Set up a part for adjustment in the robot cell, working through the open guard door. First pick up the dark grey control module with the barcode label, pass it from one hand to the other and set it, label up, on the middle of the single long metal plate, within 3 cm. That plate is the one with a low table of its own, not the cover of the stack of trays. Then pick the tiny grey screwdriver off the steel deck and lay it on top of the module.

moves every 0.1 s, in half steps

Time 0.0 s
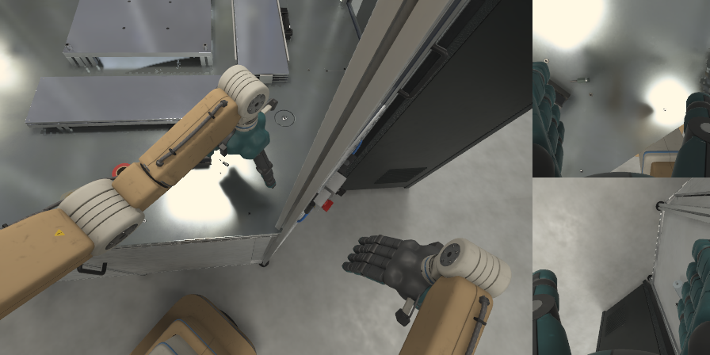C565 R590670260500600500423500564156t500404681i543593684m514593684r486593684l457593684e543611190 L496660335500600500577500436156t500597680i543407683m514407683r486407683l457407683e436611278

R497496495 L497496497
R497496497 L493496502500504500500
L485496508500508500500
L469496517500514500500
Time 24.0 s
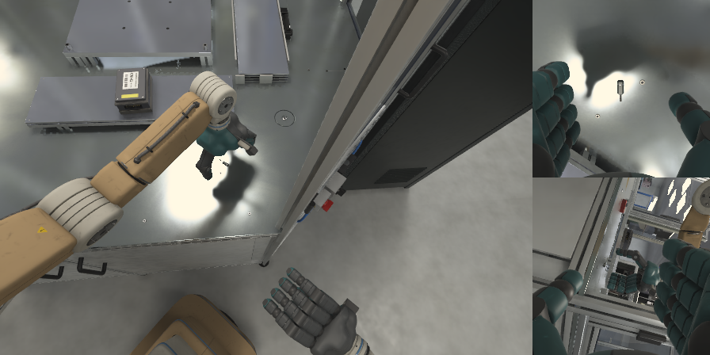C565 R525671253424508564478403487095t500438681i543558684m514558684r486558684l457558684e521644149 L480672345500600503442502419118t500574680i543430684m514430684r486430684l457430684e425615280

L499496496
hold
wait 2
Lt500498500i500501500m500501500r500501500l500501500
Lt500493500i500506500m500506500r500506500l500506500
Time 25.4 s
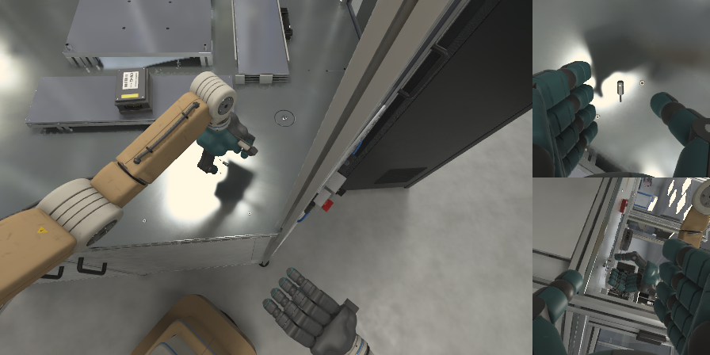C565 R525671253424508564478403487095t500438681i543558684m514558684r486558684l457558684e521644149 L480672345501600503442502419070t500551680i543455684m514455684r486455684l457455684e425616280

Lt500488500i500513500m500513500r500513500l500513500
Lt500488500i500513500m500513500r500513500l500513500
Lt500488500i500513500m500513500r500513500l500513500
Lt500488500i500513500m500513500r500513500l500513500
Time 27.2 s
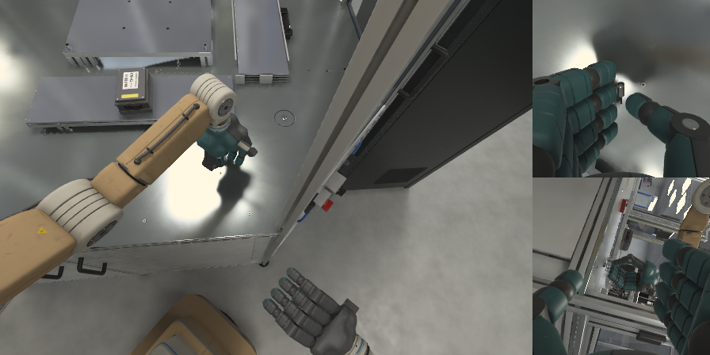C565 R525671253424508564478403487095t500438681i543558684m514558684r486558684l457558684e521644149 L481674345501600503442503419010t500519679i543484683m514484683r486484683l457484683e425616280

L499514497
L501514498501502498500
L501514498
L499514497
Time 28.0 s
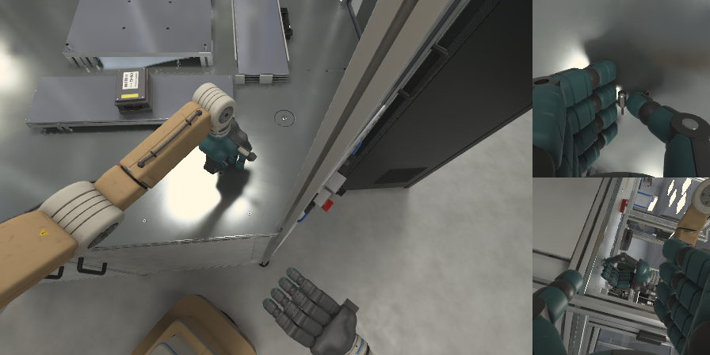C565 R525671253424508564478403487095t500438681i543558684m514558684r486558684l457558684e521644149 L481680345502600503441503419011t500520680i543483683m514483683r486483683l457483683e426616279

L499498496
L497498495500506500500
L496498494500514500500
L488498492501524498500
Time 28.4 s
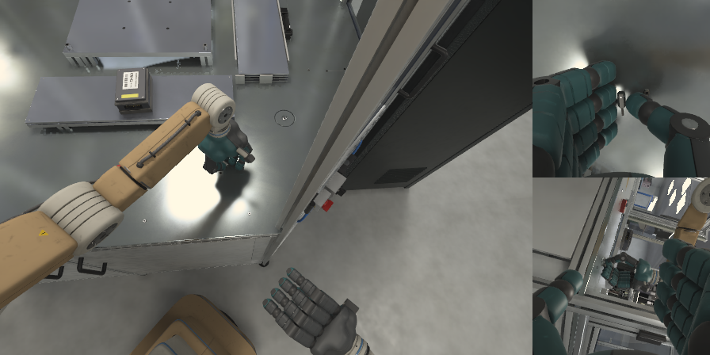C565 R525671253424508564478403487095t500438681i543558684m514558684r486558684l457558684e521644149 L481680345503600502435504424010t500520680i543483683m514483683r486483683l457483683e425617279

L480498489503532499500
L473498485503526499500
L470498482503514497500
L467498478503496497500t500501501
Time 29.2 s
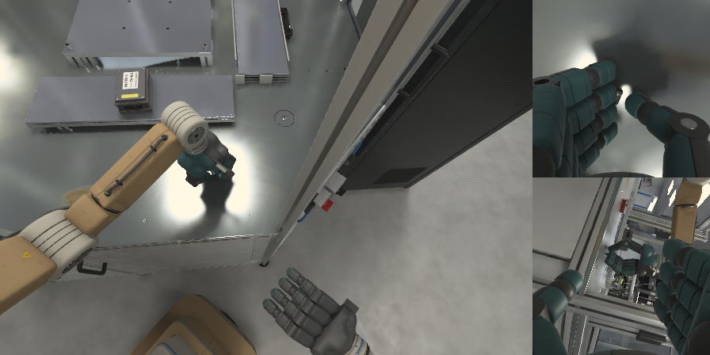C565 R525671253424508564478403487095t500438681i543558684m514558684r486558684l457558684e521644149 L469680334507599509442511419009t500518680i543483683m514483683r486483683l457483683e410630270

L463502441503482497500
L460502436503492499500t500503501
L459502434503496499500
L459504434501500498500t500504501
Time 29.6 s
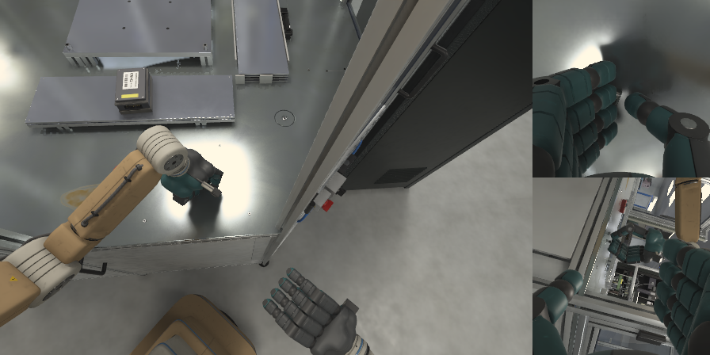C565 R525671253424508564478403487095t500438681i543558684m514558684r486558684l457558684e521644150 L461680321508599513447515417009t500518680i543483683m514483683r486483683l457483683e400639259

L458504435501504498500
L456504435500504500500
L456504435499504502500t500505502
L455504439t500506502
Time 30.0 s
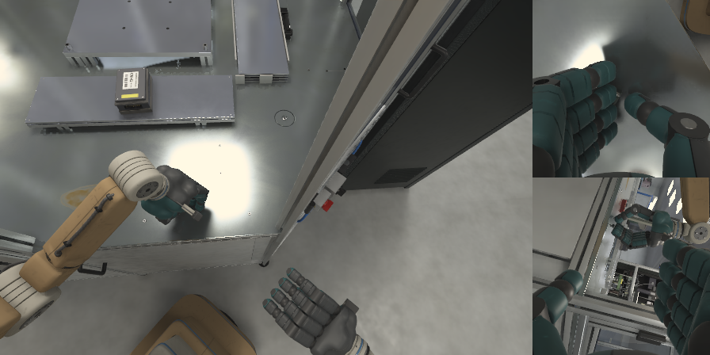C565 R525671253424508564478403487095t500438681i543558684m514558684r486558684l457558684e521644150 L452680308509599514444517419008t500518680i543483683m514483683r486483683l457483683e391645248

L456504443498498499500
L454504447498492499500t500507502
L454504449500488500500
L460504455499486502500
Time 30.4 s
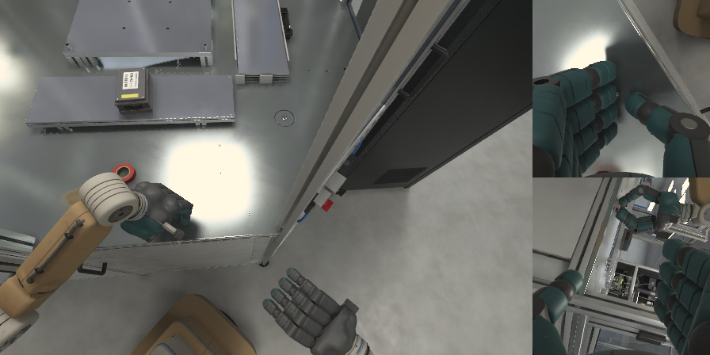C565 R525671253424508564478403487095t500438681i543558684m514558684r486558684l457558684e522644150 L443680298510598515449518416009t500519680i543483683m514483683r486483683l457483683e382647237

L465504459497482501500t500507502
L470504465498480499500
L471504467500480500500
L475504473499484502500
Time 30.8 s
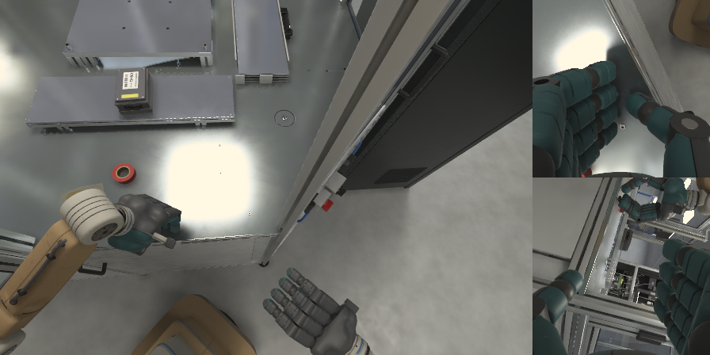C565 R525671253424508564478403487095t500438681i543558684m514558684r486558684l457558684e522644150 L437680291508598516461518410010t500519680i543483683m514483683r486483683l457483683e378648229

L482504479499490502500t500507502
L487504487500494500500t500507502
Lt500507503
L495504496
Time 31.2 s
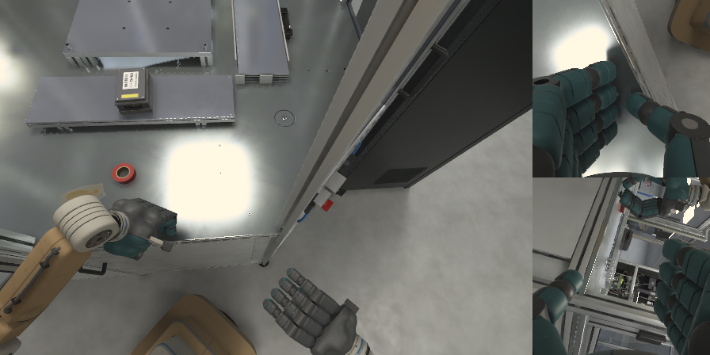C565 R525671253424508564478403487095t500438681i543558684m514558684r486558684l457558684e522644150 L436679289507598517464518408010t500520680i543483683m514483683r486483683l457483683e377649226

hold
Lt500507503
R498490499e504490508 L497498497e506494500
R496474499e504476508 L497484497e506480500
R497458497e504462506 L497466497t500506502e506464502
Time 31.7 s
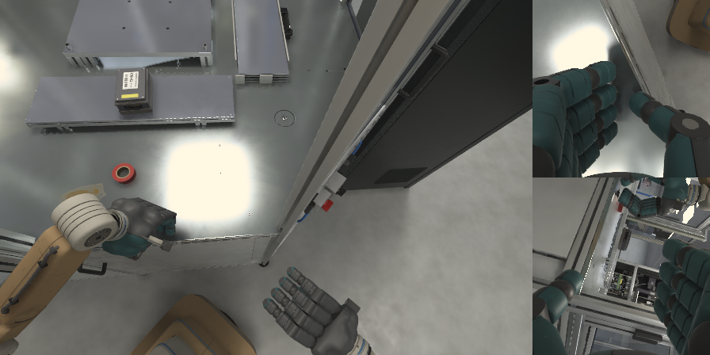C565 R524667253424508564478403487095t500438681i543558684m514558684r486558684l457558684e521642150 L436677289507598516464518408015t500524682i543483683m514483683r486483683l457483683e377647225

R499448497e505456504 L499448497t500499499e504458508
R499446497e505456504 L499444497t500496498e504458512
R499454497e504456506 L501452498t500495498e505460510
R499460497e506456508 L500458500e506460506
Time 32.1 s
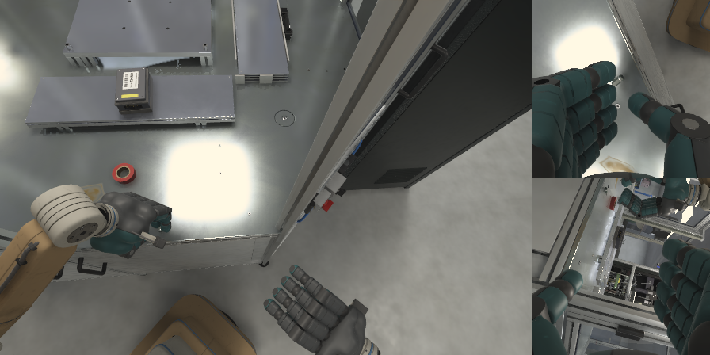C565 R524657253424509565478403487095t500438681i543558684m514558684r486558684l457558684e521633149 L436667289507598516464518408013t500522681i543483683m514483683r486483683l457483683e377638226

R501464498e505456510 L500466500e506460502
R499474497e506462513 L499478497e506468496
R499490497
L499496497500500500500
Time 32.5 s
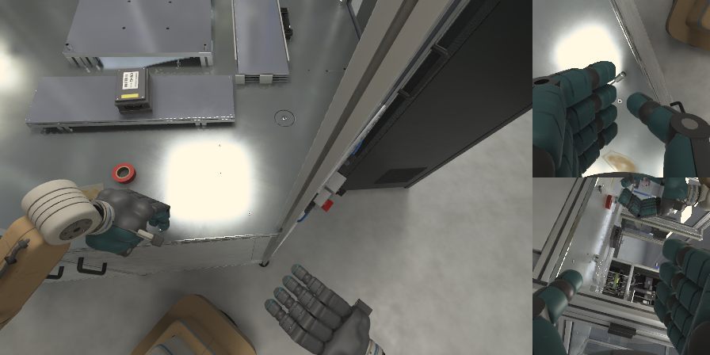C565 R525654253424508564478403487095t500438681i543558684m514558684r486558684l457558684e522626150 L435663289507598516465518408011t500521681i543483683m514483683r486483683l457483683e377631224

hold
hold
hold
L500502500497508503500t500505499i500494500m500494500r500494500l500494500
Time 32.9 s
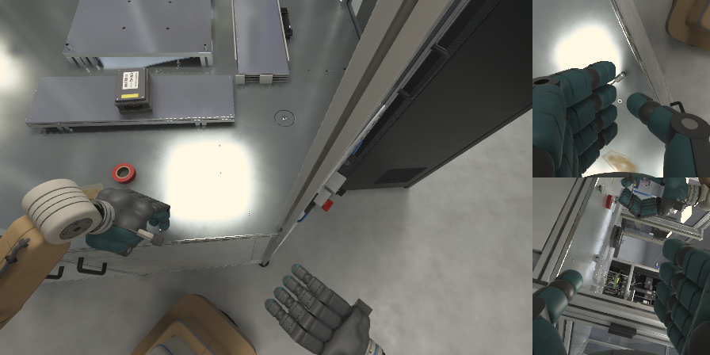C565 R525653253424508564478403487095t500438681i543558684m514558684r486558684l457558684e521626150 L436663289507598516464517408011t500521681i543483683m514483683r486483683l457483683e377631225

L504510501492518504500
L506520506487530506500t500504500
L508528509484540509500
L508528509486546510500
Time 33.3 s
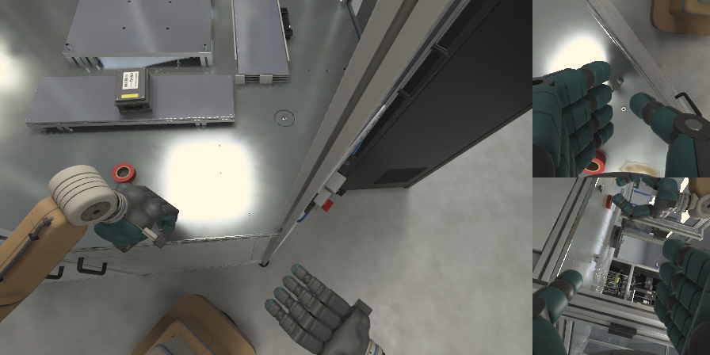C565 R525653253424509565478403487095t500438681i543558684m514558684r486558684l457558684e521626150 L437669291503600505441506419021t500524680i543478683m514478683r486478683l457478683e379630232

L506524508491550508500t500501500
L505520504494550506500
L503518503496550505500
L501518503499546504500
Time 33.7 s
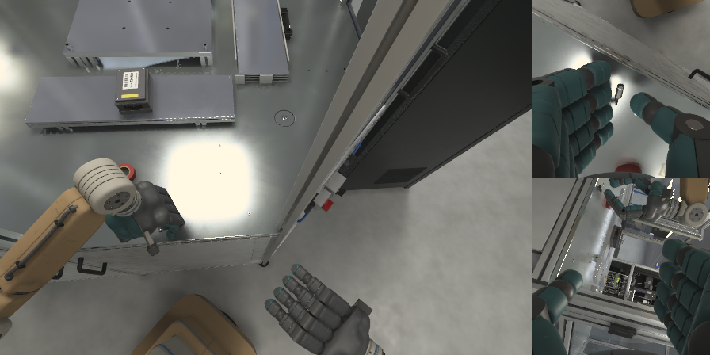C565 R525653253424509565478403487095t500438681i543558684m514558684r486558684l457558684e521626150 L438674292499600500415499447022t500525680i543478683m514478683r486478683l457478683e383630235

L501518503499538502500
L502518501499526502500
L501516498499514502500
L499510497500506500500
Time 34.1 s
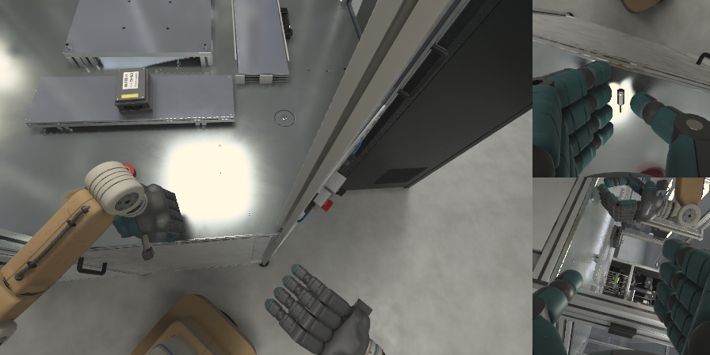C565 R525653253424508565478403487095t500438681i543558684m514558684r486558684l457558684e521626150 L438679292497600499407497463022t500525680i543478683m514478683r486478683l457478683e385631234

L498504499
L498502499502500501500
hold
L499496497500500500500
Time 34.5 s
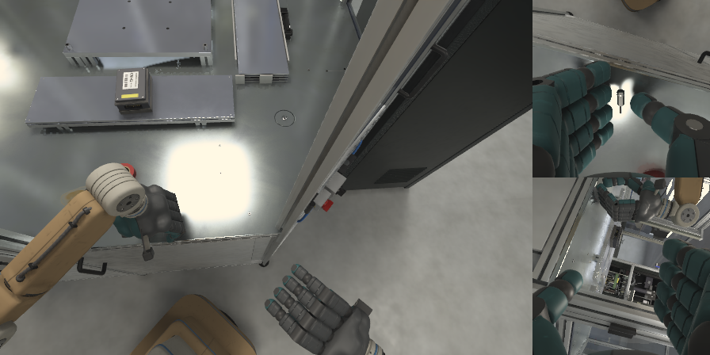C565 R525653253424508564478403487095t500438681i543558684m514558684r486558684l457558684e521626150 L438679293497600499407497463022t500525680i543478683m514478683r486478683l457478683e385631234

hold
hold
L501498498t500497500i500502500m500502500r500502500l500502500
L501500498t500495500i500504500m500504500r500504500l500504500
L502502501499500502500i500504500m500504500r500504500l500504500
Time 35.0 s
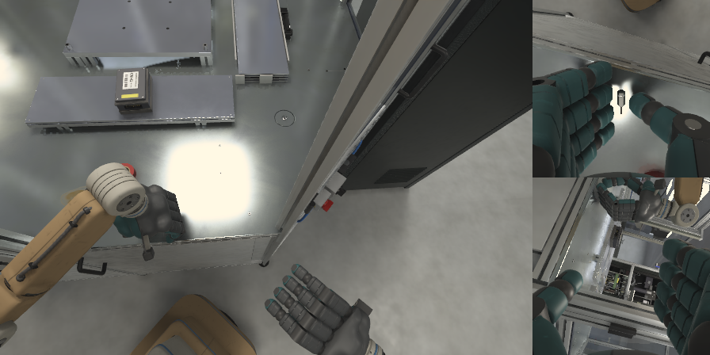C565 R525653253424508564478403487095t500438681i543558684m514558684r486558684l457558684e521626150 L438680293497600499407497463017t500523680i543480683m514480683r486480683l457480683e385631234

L502502501t500495500i500504500m500504500r500504500l500504500
L503500499500492500500t500498499i500501500m500501500r500501500l500501500
L501498498500480500500t500493497i500503499m500503499r500503499l500503499
L501498498500466500500t500499500i500499500m500499500r500499500l500499500
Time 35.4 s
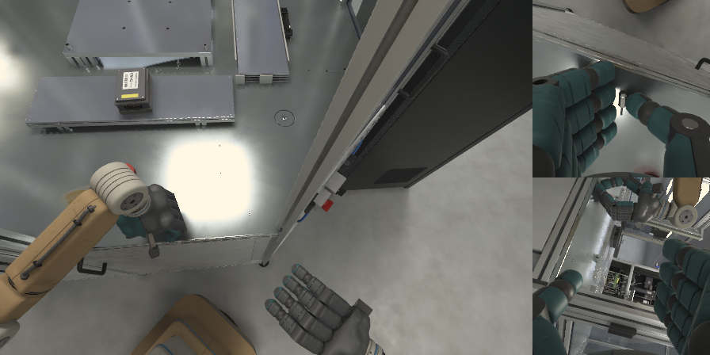C565 R525653253424508564478403487095t500438681i543558684m514558684r486558684l457558684e521626150 L439680293497600498410496457011t500519680i543482683m514482683r486482683l457482683e386631234

L499498497500456500500t500495499i500502500m500502500r500502500l500502500
L499498497500450500500t500491497i500503499m500503499r500503499l500503499
L498498499500450500500t500489496i500505499m500505499r500505499l500505499
L498496499500450500500t500493497i500503499m500503499r500503499l500503499
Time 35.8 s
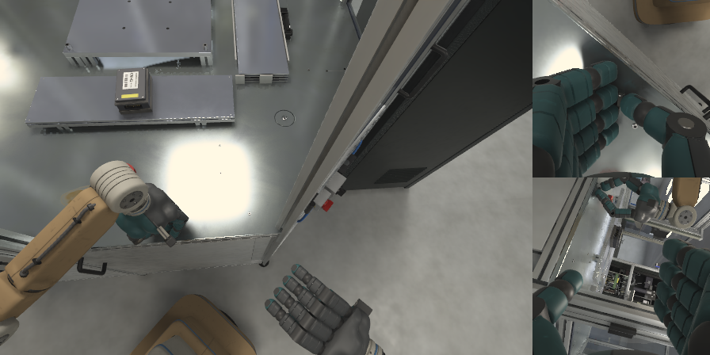C565 R525653253424508564478403487095t500438681i543558684m514558684r486558684l457558684e521626150 L439680293497600497435496424000t500512677i543486682m514486682r486486682l457486682e385631235

L499496497500450500500t500501501i500501500m500501500r500501500l500501500
L499498497500450500500t500504503i500499501l500499501
L499498497500450500500m500499501
L499498497500454500500r500499501
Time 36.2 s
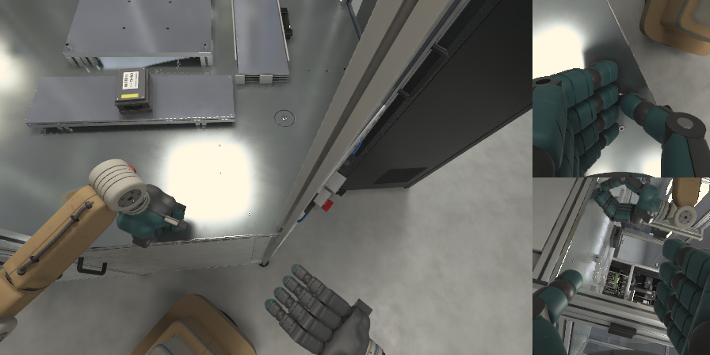C565 R525653253424508564478403487095t500438681i543558684m514558684r486558684l457558684e521626150 L439680293498600496468496405002t500513679i543485683m514485683r486485683l457485683e385630236

L497498495500462500500
L497498491
L496498486500502500500t500501500r500501500
L494498481500514500500t500502500
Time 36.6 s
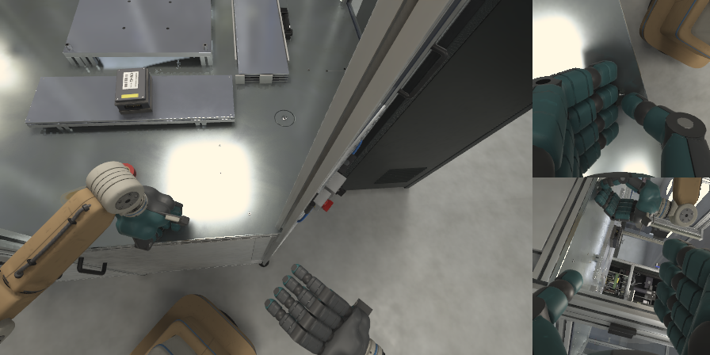C565 R525653253424508564478403487095t500438681i543558684m514558684r486558684l457558684e521626150 L438680291499600496477496403003t500514680i543485683m514485683r486485683l457485683e384631235

L492498478500516500500
L494498481500514500500
L496496486500510500500
L499496491
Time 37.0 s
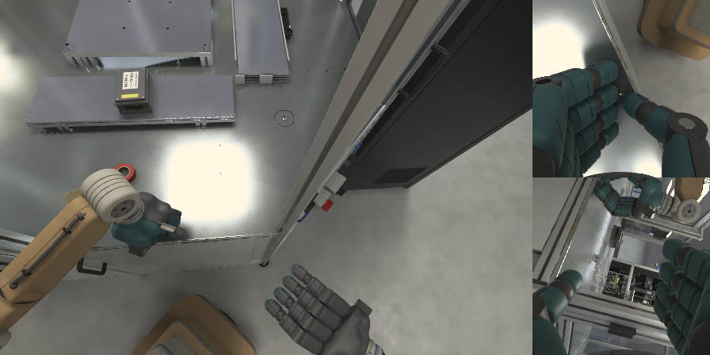C565 R525653253424508564478403487095t500438681i543558684m514558684r486558684l457558684e521626150 L437680288498600496468496405005t500516680i543485683m514485683r486485683l457485683e383631231

L499498496500502500500t500503500i500499500m500499500r500499500l500499500
hold
L499496497
hold
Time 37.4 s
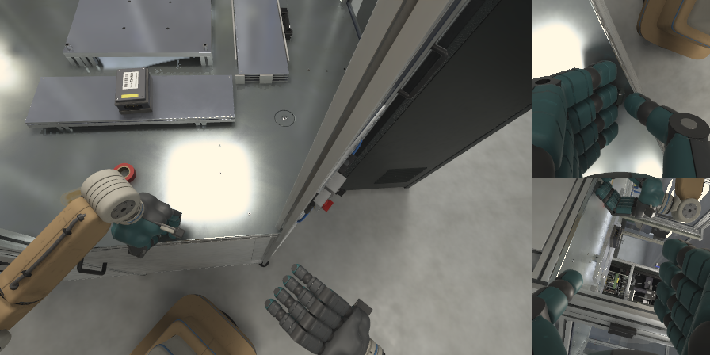C565 R525653253424508564478403487095t500438681i543558684m514558684r486558684l457558684e521626150 L437680288498600496468496405008t500518680i543484683m514484683r486484683l457484683e383631230

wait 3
L497498495t500503500i500497500m500497500r500497500l500497500
L496496492500502500500
L494496487501504498500
L493498483503504499500
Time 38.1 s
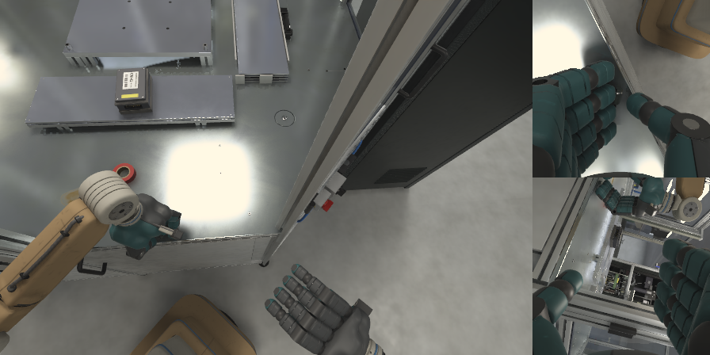C565 R525653253424508564478403487095t500438681i543558684m514558684r486558684l457558684e521626150 L436680287499600496466496406013t500521680i543482683m514482683r486482683l457482683e383632229

L493500483509504497500
L494500487517504493500
L494500487525502489500
L495502490534500488500
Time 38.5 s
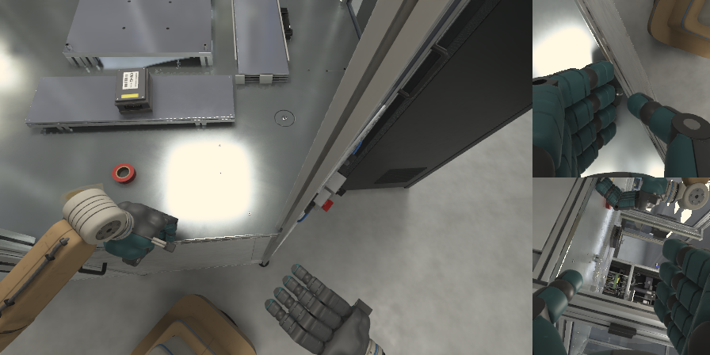C565 R525653253424508564478403487095t500438681i543558684m514558684r486558684l457558684e521626150 L435681284504600508464509407014t500521680i543481683m514481683r486481683l457481683e380633217

L496504492539500485500
L498504493537500485500
L497504495531500489500
L499502497523500493500
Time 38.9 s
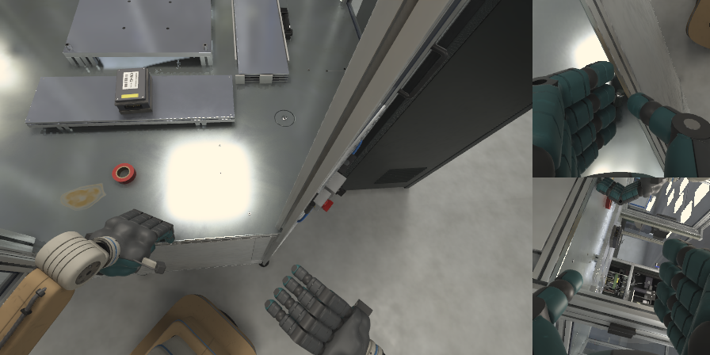C565 R525653252424508564478403487095t500438681i543558684m514558684r486558684l457558684e522626150 L435682283513594533466535413014t500521680i543481683m514481683r486481683l457481683e381631193

L501500498512500496500t500500501
hold
hold
hold
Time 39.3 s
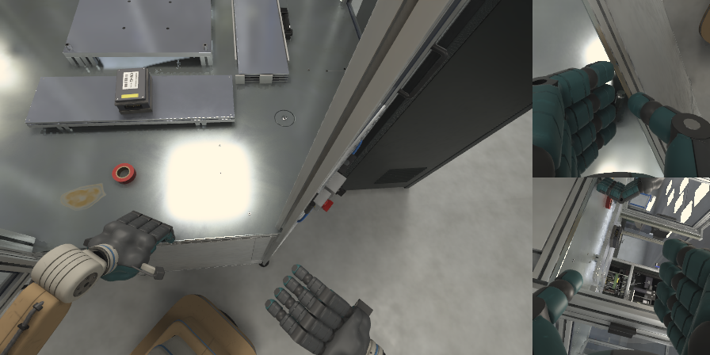C565 R525653253424508564478403487095t500438681i543558684m514558684r486558684l457558684e522626150 L435682283515592537467540415015t500522681i543481683m514481683r486481683l457481683e382630189

L495502496i500502500m500502500r500502500l500502500
L494504494i500504500m500504500r500504500l500504500
hold
Li500504500m500504500r500504500l500504500
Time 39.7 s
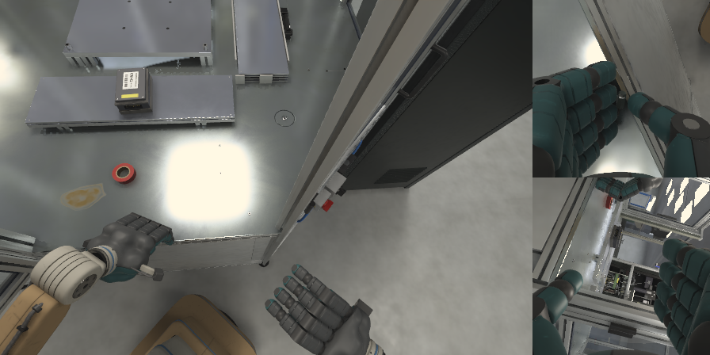C565 R525653253424508564478403487095t500438681i543558684m514558684r486558684l457558684e522626150 L435683283515591537467540415012t500522681i543484683m514484683r486484683l457484683e381629188

Li500504500m500504500r500504500l500504500
Li500504500m500504500r500504500l500504500
Li500505500m500505500r500505500l500505500
Li500505500m500505500r500505500l500505500
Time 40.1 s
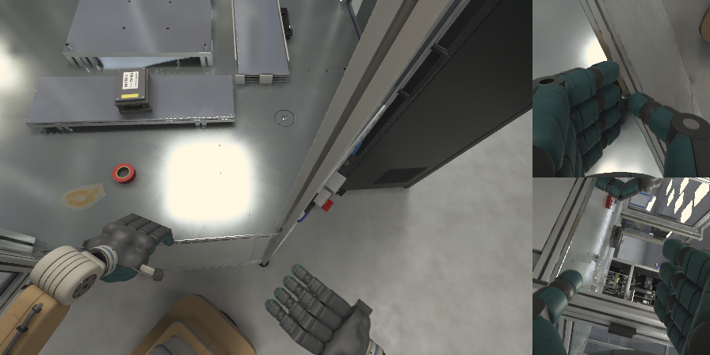C565 R525653253424508565478403487095t500438681i543558684m514558684r486558684l457558684e522626150 L435682283515591538467541415008t500522681i543488684m514488684r486488684l457488684e382629187

Lt500498499i500500499m500500499r500500499l500500499
Lt500490497i500502499m500502499r500502499l500502499
Lt500482492i500505497m500505497r500505497l500505497
L497500495t500478490i500508497m500509497r500508497l500508497
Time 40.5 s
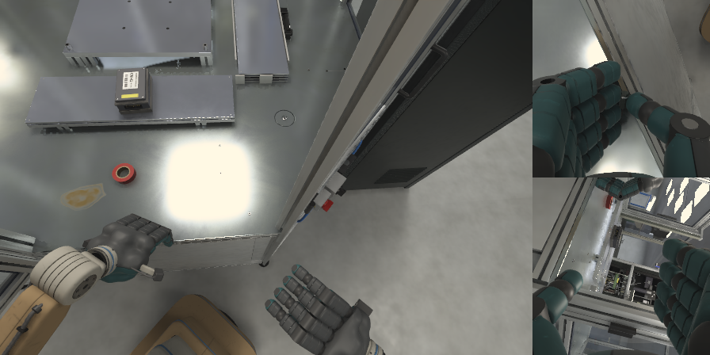C565 R525653253424508565478403487095t500438681i543558684m514558684r486558684l457558684e522626150 L435682283515591538467541415004t500519680i543489683m514489683r486489683l457489683e382629187

L497500495m500509496r500509496l500509496
L497498495t500482492i500508497
L496498494
hold
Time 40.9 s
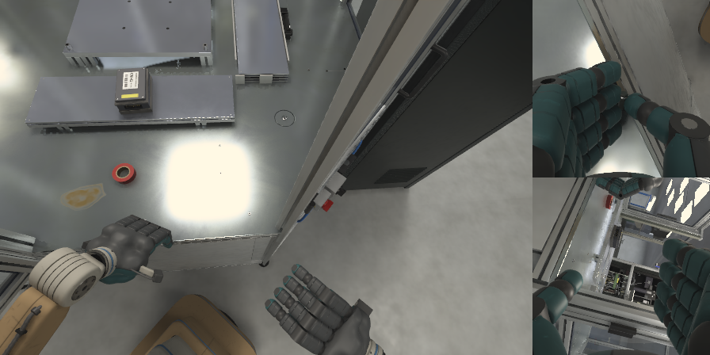C565 R525653253424508564478403487095t500438681i543558684m514558684r486558684l457558684e522626150 L435682282515591538467540415002t500517679i543490683m514489683r486489683l457490683e382629186

hold
L499498497
hold
hold
L498494499
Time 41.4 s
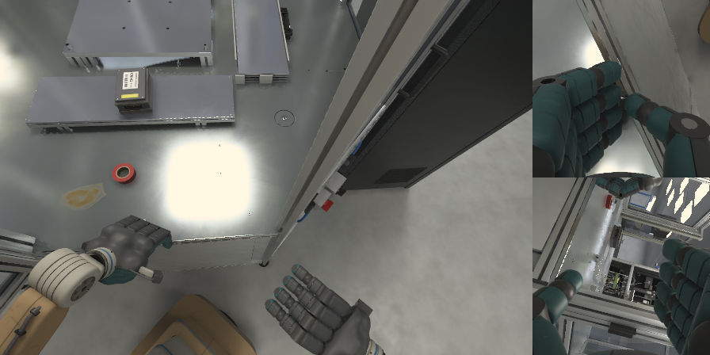C565 R525653253424508564478403487095t500438681i543558684m514558684r486558684l457558684e522626150 L434682281515592537467540415002t500517679i543490683m514489683r486490683l457490683e382629186

L498488499
L500478500
L501472504502498501500
L503466518501498503500
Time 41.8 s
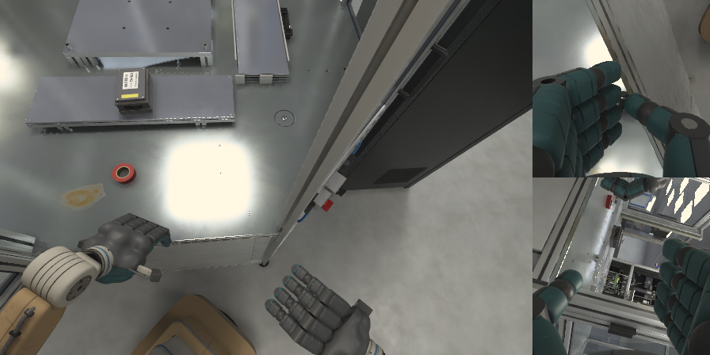C565 R525653253424508564478403487095t500438681i543558684m514558684r486558684l457558684e522626150 L435678282514591538468541415002t500517679i543490683m514490683r486490683l457490683e383629186

L504464537501496504500
L507468568499494508500
L509474592499492515500
L510478609498490518500
